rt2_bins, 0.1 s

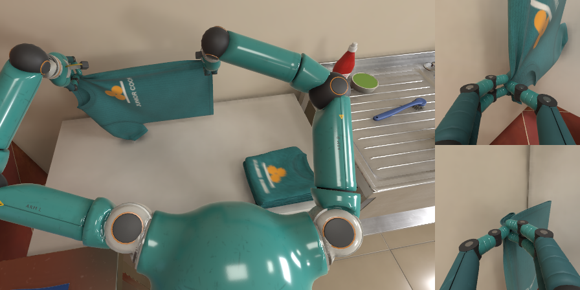R 615 67 344, 70 12 -70, -69 -12 -71, 0, tips 0 -6 142, 12 5 144, -12 7 145. L 539 482 343, 70 13 -70, -69 -12 -71, 0, tips 0 7 143, 12 -7 145, -12 -7 145. Base. Camera -106 32 842, 60 0 -80, 1 -100 0

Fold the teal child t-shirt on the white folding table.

0 121 127 120 128 131 129 255 128 128 128 128 128 128 128 128 128 121 127 120 128 130 128 255 128 128 128 128 128 128 128 128 128 128 128 128
